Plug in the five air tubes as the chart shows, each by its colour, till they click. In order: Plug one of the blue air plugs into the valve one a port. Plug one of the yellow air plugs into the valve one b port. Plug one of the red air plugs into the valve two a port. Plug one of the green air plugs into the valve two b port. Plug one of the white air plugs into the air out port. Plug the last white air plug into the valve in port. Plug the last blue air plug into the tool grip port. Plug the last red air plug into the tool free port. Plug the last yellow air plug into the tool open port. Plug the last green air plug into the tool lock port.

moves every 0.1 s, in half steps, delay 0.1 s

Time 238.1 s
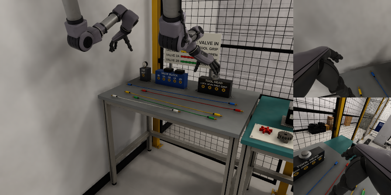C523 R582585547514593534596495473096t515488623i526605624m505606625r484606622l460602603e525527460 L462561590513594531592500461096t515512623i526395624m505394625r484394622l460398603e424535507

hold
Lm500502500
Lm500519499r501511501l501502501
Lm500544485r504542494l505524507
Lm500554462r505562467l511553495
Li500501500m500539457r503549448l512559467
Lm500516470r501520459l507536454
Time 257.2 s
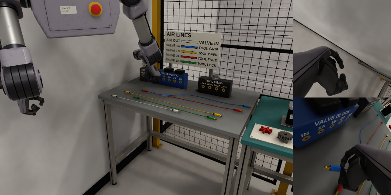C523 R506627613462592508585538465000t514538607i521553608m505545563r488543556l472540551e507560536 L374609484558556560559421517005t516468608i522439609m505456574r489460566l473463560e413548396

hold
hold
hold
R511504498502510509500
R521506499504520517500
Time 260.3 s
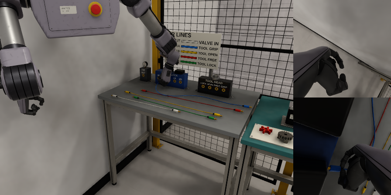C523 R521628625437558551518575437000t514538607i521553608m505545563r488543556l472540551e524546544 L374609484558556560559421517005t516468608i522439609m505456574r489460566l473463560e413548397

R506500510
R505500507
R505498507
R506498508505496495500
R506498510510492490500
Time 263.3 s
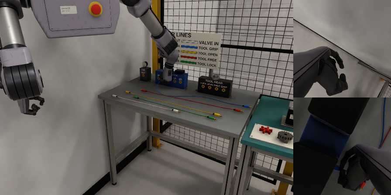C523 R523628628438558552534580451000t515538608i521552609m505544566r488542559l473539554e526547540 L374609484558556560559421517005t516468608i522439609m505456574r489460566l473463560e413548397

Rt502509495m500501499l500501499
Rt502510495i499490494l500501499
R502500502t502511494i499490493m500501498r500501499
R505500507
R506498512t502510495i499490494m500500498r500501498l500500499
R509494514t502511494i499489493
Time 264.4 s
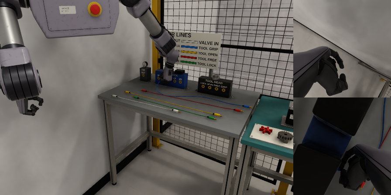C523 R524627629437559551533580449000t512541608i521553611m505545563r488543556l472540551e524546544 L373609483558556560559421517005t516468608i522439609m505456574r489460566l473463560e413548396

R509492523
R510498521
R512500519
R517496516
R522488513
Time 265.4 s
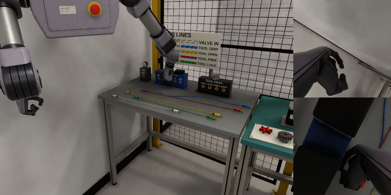C523 R524627629437559551533580450000t511540608i521552611m505545563r488543556l472540551e525547542 L373609484558556560559421517005t516468608i522439609m505456574r489460566l473463560e413548397

R492500492
R494500492
hold
hold
R498502500
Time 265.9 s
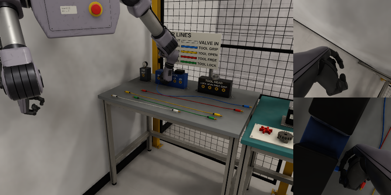C523 R523627628438558552534580451000t512540609i521552611m505545563r488543556l472540551e526547540 L374609485558555560559421517005t516468608i522439609m505456574r489460566l473463560e413548397

R502500500t504508495i499492493m500499502r500499502l500500501
R510490490t503499498i500502497m500500506r500497506l500499504
R518474475t503492501i501508499m500499510r500498506l500500506
R511448461500498498500t502491501i501508499m500499508r500499506l500499505
R492432455498492498500t501493501m500500505r500499505l500499504
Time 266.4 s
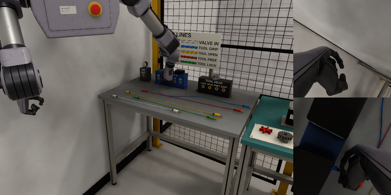C523 R526624625438559552534580450000t515536608i522557609m505544571r489541562l473539556e535544534 L374609484558555560559421517005t516468608i522439609m505456574r489460566l473463560e413548396

R470446460493482494500m500500502
R460474470490472490500r500500502
R457492480489468485500
R460500485489468483500t500501500
R462504485491468484500
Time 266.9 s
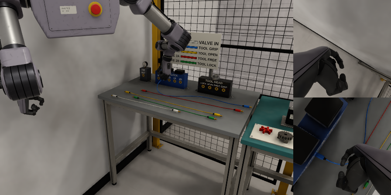C523 R518615616435568534551572454006t516531609i522561609m505543574r489540566l473538559e538543531 L374609484558556560559421517005t516468608i522439609m505456574r489460566l473463560e413548397

R460504485493468484500
R460504485494468482500
R462504485494468482500
R462504485496468481500
R462504485496468481500
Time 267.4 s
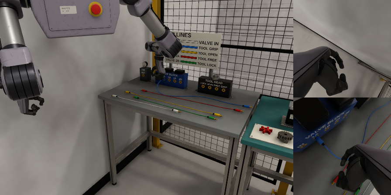C523 R508616611440579511574560469005t516532609i522561609m505543574r489540566l473538559e527552531 L374609484558556560559421517005t516468608i522439609m505456574r489460566l473463560e413548397

R460502485498468481500
R460504485498470481500
R460504485501468480500
R460504487501468480500
R462504485503468480500
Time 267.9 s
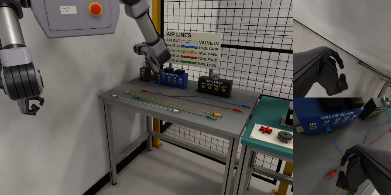C523 R499617606454589495589545492005t516532609i522561609m505543574r489540566l473538559e512562529 L374609484558556560559421517005t516468608i522439609m505456574r489460566l473463560e413548397

R460504485504468482500
R461504483504468482500
R460504485506468481500
R462504485508470481500
R462506485508470483500
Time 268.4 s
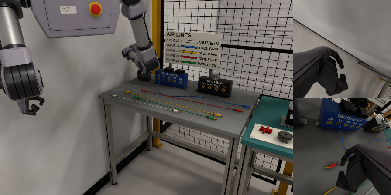C523 R489618602473596488593529521005t516532609i522561609m505543574r489540566l473538559e497568521 L374609484558556560559421517005t516468608i522439609m505456574r489460566l473463560e413548397

R462504485510468484500
R460504485510468484500
R461504483510470484500
R462504485511470486500
R464502486513468487500
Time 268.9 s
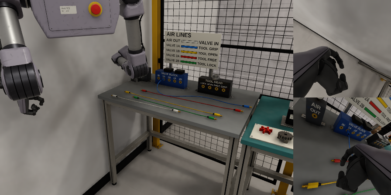C523 R480619598490599491586513549005t516532609i522561609m505543574r489540566l473538559e485572510 L374609484558556560559421517005t516468608i522439609m505456574r489460566l473463560e413548397

R464502486513470487500
R470504487512476491500
R479504491510482494500
R491502496
hold
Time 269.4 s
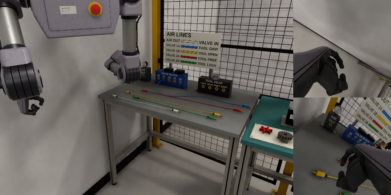C523 R473620595500600500574499567005t516532609i522561609m505543574r489540566l473538559e479573500 L374609484558556560559421517005t516468608i522439609m505456574r489460566l473463560e413548397

R500500500
hold
hold
hold
R497516503
R492536506
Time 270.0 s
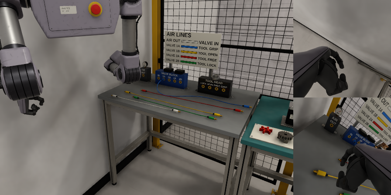C523 R473620595500600501574499567005t516532609i522561609m505543574r489540566l473538559e479573500 L374609484558556560559421517005t516468608i522439609m505456574r489460566l473463560e413548396

R488552508
R486560509
R490556506
R495550503
R498540502
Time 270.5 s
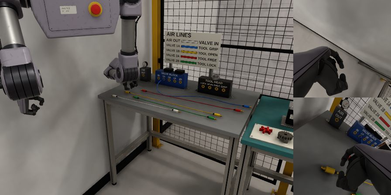C523 R470634597500600500574499567005t516532609i522561609m505543574r489540566l473538559e476573504 L374609484558556560559421517005t516468608i522439609m505456574r489460566l473463560e413548397

R500532500
R500518500
hold
hold
Rt500501500i500499500
Rt500504500i500495500
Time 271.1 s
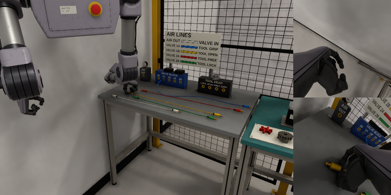C523 R470640597500600501574499567005t516533608i522561609m505543574r489540566l473538559e476572504 L374609484558556560559421517005t516468608i522439609m505456574r489460566l473463560e413548396

hold
Rt500504500i500495500
Ri500495500
Rt500499500i500501500
Rt501502498i500497498m500500499r500500499
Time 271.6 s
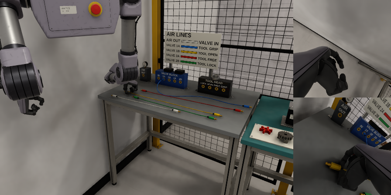C523 R470640597500600501574499567000t516536609i522555610m505543574r489540566l473538559e476572504 L374609484558556560559421517005t516468608i522439609m505456574r489460566l473463560e413548397

Rt501507496i499493495m500500497r500500497l500500498
Rt501510495i499490494
Rt501510495i499490494m500500497r500500497l500500498
Rm500500497r500500497l500500498
Rt502510496i499491495m500500497r500500497l500500498
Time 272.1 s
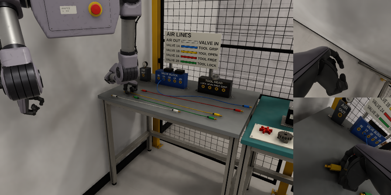C523 R470640597500600501574499567000t514538607i521553608m505543570r489540562l473538556e476572504 L374609484558556560559421517005t516468608i522439609m505456574r489460566l473463560e413548396

Rm500500497r500500497l500500498
Rm500500497r500501497l500500498
hold
Rt503510495i499490494m500500497r500501498l500501498
R500496500
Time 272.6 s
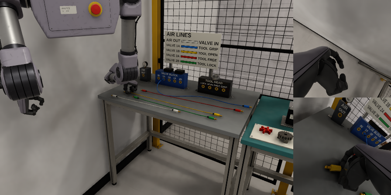C523 R470640597500600501574499567000t514538607i521553608m505544566r488541558l473538553e476572504 L374609484558556560559421517005t516468608i522439609m505456574r489460566l473463560e413548396

R502480500500502500500
R504460501m500501498r500501499l500501498
R512446503497508503500
R523444505495516505500
R539456509492524506500
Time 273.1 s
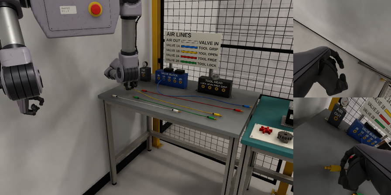C523 R472630597498600499578502563000t514538607i521553608m505545563r488542556l472540551e478573504 L374609484558556560559421517005t516468608i522439609m505456574r489460566l473463560e413548396

R549474511490530508500
R553488512490534508500
R555492513492534508500
R553494512494534509500
R553494510494534509500
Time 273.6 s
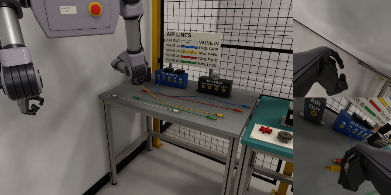C523 R485626600489599494592513537000t514538607i521553608m505545563r488542556l472540551e488571514 L374609484558555560559421517005t516468608i522439609m505456574r489460566l473463560e413548396

R553494512493534511500
R553494512493534511500
R555494513495532511500
R553494510495532511500
R553494510497532512500
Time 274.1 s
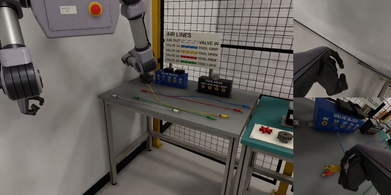C523 R499624603477597494597523507000t514538607i521553608m505545563r488542556l472540551e501567523 L374609484558555560559421517005t516468608i522439609m505456574r489460566l473463560e413548396

R553494512497532512500
R553496510497534512500
R553498512499534512500
R555506513501532513500
R557512511501530513500
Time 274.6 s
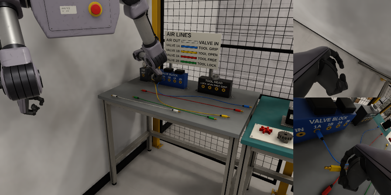C523 R512624607466594502591534477000t514538607i521553608m505545563r488542556l472540551e514560530 L374609484558555560559421517005t516468608i522439609m505456574r489460566l473463560e413548396

R549516509500524508500
R537516507501518506500
R519510504501510504500
hold
hold
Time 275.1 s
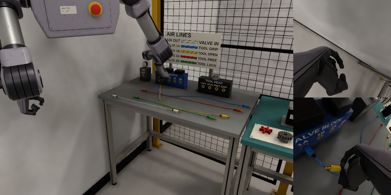C523 R520627609461592508585539465000t514538607i521553608m505545563r488542556l472540551e519556532 L374609484558556560559421517005t516468608i522439609m505456574r489460566l473463560e413548396

hold
hold
R507504497500512508500
R513508497502522517500
R519506498503526521500
R517506498503526523500
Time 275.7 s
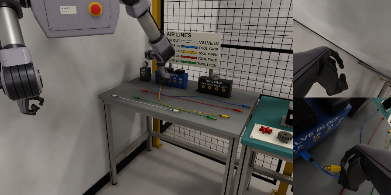C523 R522628608454588514576547456000t514538607i521553608m505545563r488542556l472540551e524554532 L374609484558555560559421517005t516468608i522439609m505456574r489460566l473463560e413548396

R515506499503528523500
R514504501505528524500
R514504503505528522500
R514504503503526521500
R509502506503526523500
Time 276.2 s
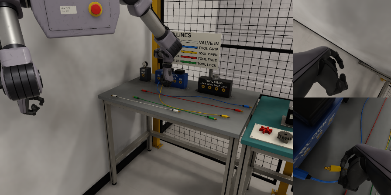C523 R525629609443576530552562441000t514538607i521553608m505545563r488542556l472540551e532548532 L374609484558555560559421517005t516468608i522439609m505456574r489460566l473463560e413548396

R509502506503526523500
R508502508503526521500
R508500510503526523500
R505498513503526523500
R503498513503526521500
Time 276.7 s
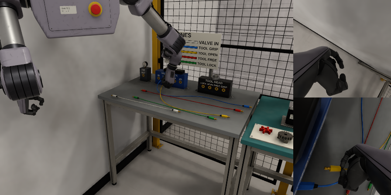C523 R527629613437562547522572434000t514538607i521553608m505545563r488542556l472540551e535544533 L374609484558555560559421517005t516468608i522439609m505456574r489460566l473463560e413548396

R500498508503516513500
hold
R500500500
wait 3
R498500500
hold
hold
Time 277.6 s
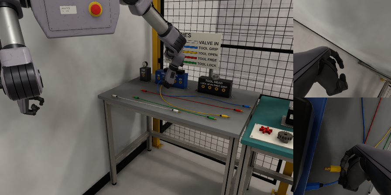C523 R526628614437558552513574434000t514538607i521553608m505545563r488542556l472540551e536544533 L374609484558556560559421517005t516468608i522439609m505456574r489460566l473463560e413548396

hold
R506500508500498500500
R512500517
R515500522500498498500
R514500520
R511500517
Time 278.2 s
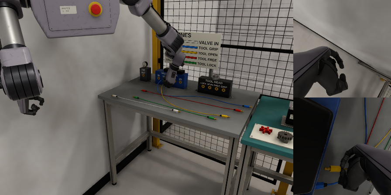C523 R529628617437558551515574434000t514538607i521553608m505545563r488542556l472540551e532544539 L374609484558556560559421517005t516468608i522439609m505456574r489460566l473463560e413548397

R507500514
R506500510
R506500508
R505500507
R503500507502500500500
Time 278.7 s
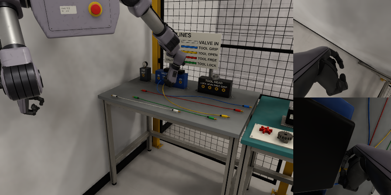C523 R531628620437559551515574434000t514538607i521553608m505545563r488542556l472540551e528543544 L374609484558556560559421517005t516468608i522439609m505456574r489460566l473463560e413548397

R505500505507494495500
R505500503513490489500
R505498503516486485500
R505496505515486487500
R506496510515486489500t503509496i499491495r500501499
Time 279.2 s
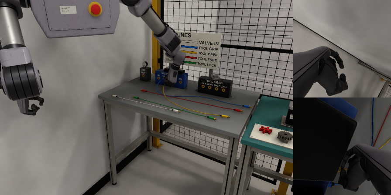C523 R532628621437559551525578442000t514539607i521553608m505545563r488542556l472540551e531544539 L374609484558556560559421517005t516468608i522439609m505456574r489460566l473463560e413548396

R508494512515488489500t503510495i499490494
R509492514510492492500
R509492514
R510488519
R512484521
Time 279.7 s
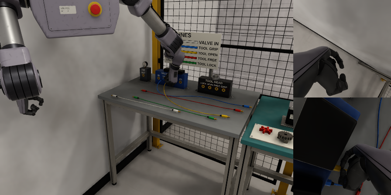C523 R532628622437559551534580450000t514539607i521553609m505545563r488543555l472540551e532544538 L373609484558556560559421517005t516468608i522439609m505456574r489460566l473463560e413548396

R512484519
R510486519
R509490516
R507494516
R509498516
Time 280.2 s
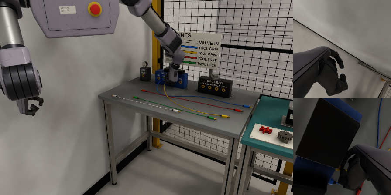C523 R533627623437559551534580450000t514539607i521554609m505545563r488543555l472540551e531544539 L373609484558556560559421517005t516468608i522439609m505456574r489460566l473463560e413548396

R509500514
R514496511
R516492510
R514486509
R512484509
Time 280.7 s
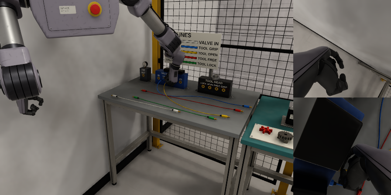C523 R533628623437558551534580450000t514539607i521553609m505545563r488543555l472540551e531544539 L373609484558556560559421517005t516468608i522439609m505456574r489460566l473463560e413548396

R505492505
R500500500
R495502495
R492502490
R492502490
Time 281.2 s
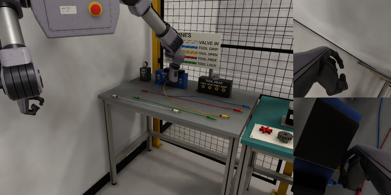C523 R533628622438558552534580451000t515539607i521553609m505545563r488543555l472540551e533544536 L374609485558555560559421517005t516468608i522439609m505456574r489460566l473463560e413548397

R494504490
hold
hold
R498504498t502510495
R502502498t501506497i499494496m500500502r500499503l500500502
R511490488t501499500i500502499m500499507r500499505l501498505
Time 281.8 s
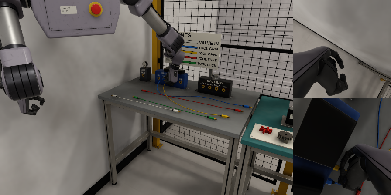C523 R532628622437558552534580451000t515539607i521553609m505545563r488543556l472540551e533544536 L374609484558556560559421517005t516468608i522439609m505456574r489460566l473463560e413548396

R518472473t501494501i501507500m500500508r500498508l501498507
R513448460498498500500t501493501i501508500m500500506l500499505
R496434456497492497500t500494501m500500505r500499505l500500504
R478448462494482492500r500499503
R471474473490472490500i500500501
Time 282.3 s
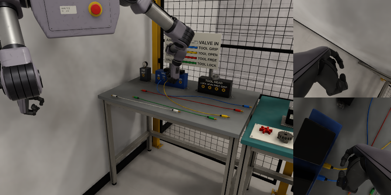C523 R534617614437561548538578451005t516532609i522561609m505544573r489541565l473538559e549531527 L374609484558555560559421517005t516468608i522439609m505456574r489460566l473463560e413548396

R473490482489468487500m500500501
R478498487489468485500t500501500
R478500487491468484500
R476502488494466482500
R476502488494466482500
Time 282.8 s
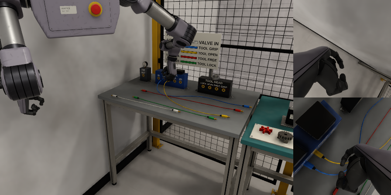C523 R527615608436573524561568459005t516532609i522561610m505544574r489540566l473538560e545537528 L374609484558556560559421517005t516468608i522439609m505456574r489460566l473463560e413548397

R476502486494468482500
R478502487496470481500
R478502487498468481500
R476502488498468481500
R476502488498468481500
